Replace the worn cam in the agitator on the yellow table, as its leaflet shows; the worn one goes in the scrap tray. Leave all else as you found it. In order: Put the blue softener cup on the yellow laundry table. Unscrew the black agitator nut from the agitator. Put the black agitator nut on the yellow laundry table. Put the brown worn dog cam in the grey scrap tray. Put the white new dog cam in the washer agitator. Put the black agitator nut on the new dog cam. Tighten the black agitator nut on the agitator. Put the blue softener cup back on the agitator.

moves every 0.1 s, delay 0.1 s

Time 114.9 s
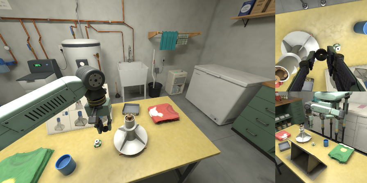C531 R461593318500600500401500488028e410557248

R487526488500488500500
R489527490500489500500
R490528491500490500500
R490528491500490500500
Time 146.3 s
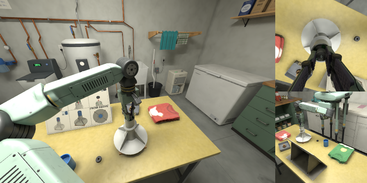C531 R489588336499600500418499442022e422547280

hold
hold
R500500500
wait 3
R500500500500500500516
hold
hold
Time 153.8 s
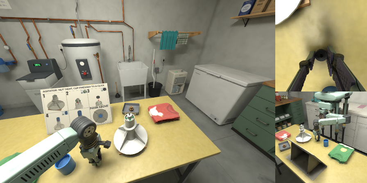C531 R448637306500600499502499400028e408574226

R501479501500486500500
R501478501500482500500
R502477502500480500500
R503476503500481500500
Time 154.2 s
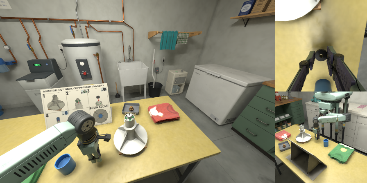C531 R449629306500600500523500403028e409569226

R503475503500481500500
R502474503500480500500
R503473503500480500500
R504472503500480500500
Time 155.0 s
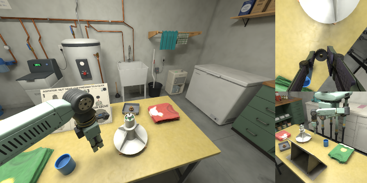C531 R453606309500600500571500430028e413552228

R507473507500481499500e501492511
R507473507500480500500e501493514
R508475507500480500500e500496515
R508478508500480500500e499499518
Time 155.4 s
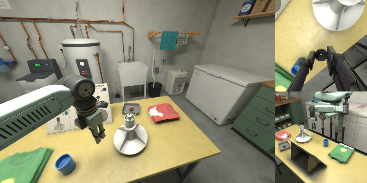C531 R455595312500600500588500452028e414549232

R509482508499480500500
R510484508500480500500e502493516
R512485509500480500500e501495518
R513486511500481500500e500500521
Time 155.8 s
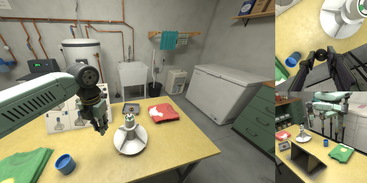C531 R459587316500600500598500479028e414546239

R513487512500481500500e502496522
R515487511500480500500e505491518
R516487511500480500500e505492520
R517488511500480500500e506492519
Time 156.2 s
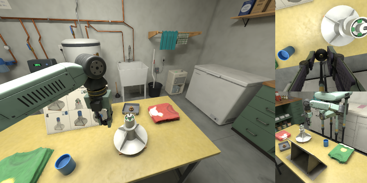C531 R465582320500600500600500507028e415544247

R516489513501480500500e506491519
R515491512500480500500e505494519
R516493511500481500500
R516494510500481500500e506495518
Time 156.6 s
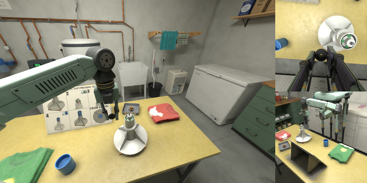C531 R472578325500600500594500534028e418541256

R516495510501480500500e505498518
R514497509501480499500e502504520
R513499509500480499500e503503518
R512500508500480500500e505499514
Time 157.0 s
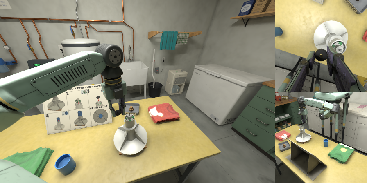C531 R478576329500600500581500559028e420540263

R511501507500480500500e504501514
R510501506500480500500e504500512
R510502505500481500500e504500510
R509503505500481500500e503503511
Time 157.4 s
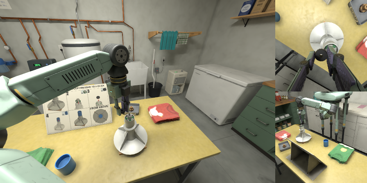C531 R482576332500600500561500579028e421540269

R509502505501480500500e503501510
R508502506500480500500e502502511
R508503505500480500500e502504511
R507504504500481500500
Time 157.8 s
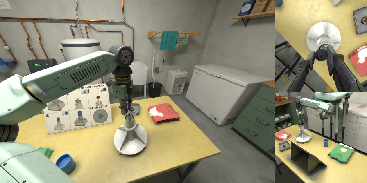C531 R485577335500600500537500593028e423540273

R506505504500482500500e501503507
R505504503500485500500e500508510
R505504504500488500500
R505504503500491500500
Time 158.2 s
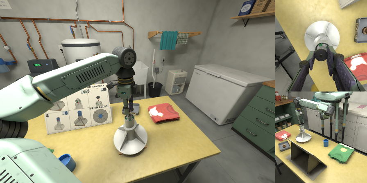C531 R488579336500600500514500599028e423542277

hold
hold
R500500501
hold
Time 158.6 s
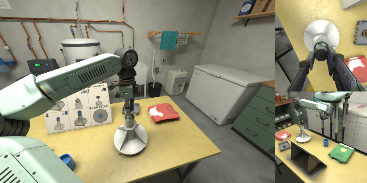C531 R489580337500600500508500600028e424541277

hold
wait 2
R500501499
R501503499
R501504499
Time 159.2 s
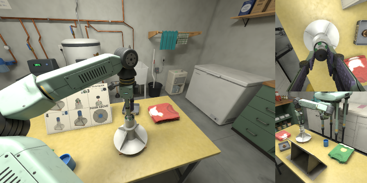C531 R489580337500600500508500600028e424541277

R501503500
R501503500
R500503500
hold
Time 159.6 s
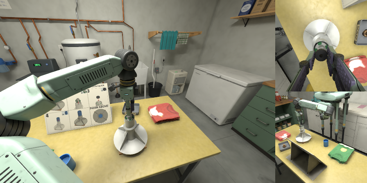C531 R489581336500600500508500600028e424542278

R500502500
hold
R500502500
R500502500
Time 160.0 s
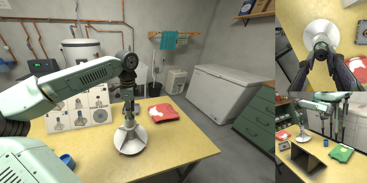C531 R489582337500600500508500600028e424542278

R500502499
R500502499
hold
R500499500
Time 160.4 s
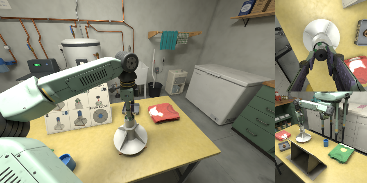C531 R489583336500600500508500600028e424542277

R500499500
hold
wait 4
R500501499500501500500
R500502499500511500500
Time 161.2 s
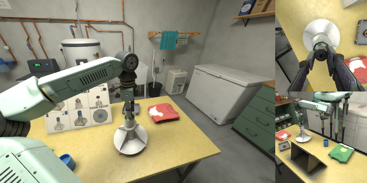C531 R489583337500600500508500600028e424542278

R500502500500524500500
R499501500500540500500
R499500499500552500500
R500500499500558500500e497519512
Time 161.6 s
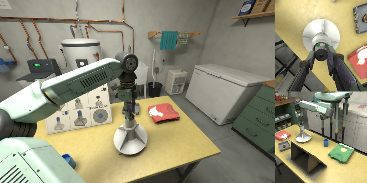C531 R489583336500600501547499588028e422547280

R500501500499558500500e500506505
R500500500500558500500e500500501
R499500500500559500500e500500500
R499500500500559500500e500502500
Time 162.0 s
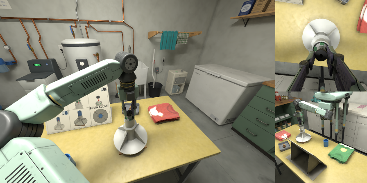C531 R490583336500600500597500525028e422552283

R499501500500558500500e500502501
R500500500500559500500e499501500
R500500500500560500500e500497498
R500501500500560500500e500497497
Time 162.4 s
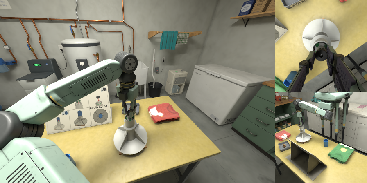C531 R489583336500600500584500446028e422552284

R500500500500558500500e499502501
R500500500500559500500e499502501
R500500500500559500500e500500500
R501500500499559500500e500499499
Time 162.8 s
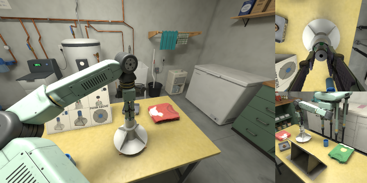C531 R489584336500600500517500401028e422552283

R501500500499559500500e500500501
R501500500499558500500e500501501
R501500500500559500500e500502501
R501500499500559500500e500501501
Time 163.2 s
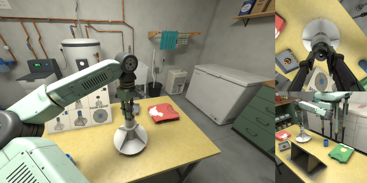C531 R488584336500600500439499421028e422552284

R502499499500560500500e500497499
R502499499499560500500e500500501
R502499498499558499500e500502501
R501499498499548499500e500502501
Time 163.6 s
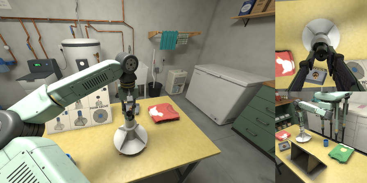C531 R489584337499600500400499493028e422552284

R501498498500534500500e500495497
R501498498500520500500e501494496
hold
hold
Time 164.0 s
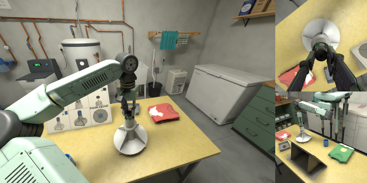C531 R489584337500600500406499534028e422551283

hold
R500499499
hold
hold
hold
R500500500
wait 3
R500500500500500500515
R500500500500500500511
hold
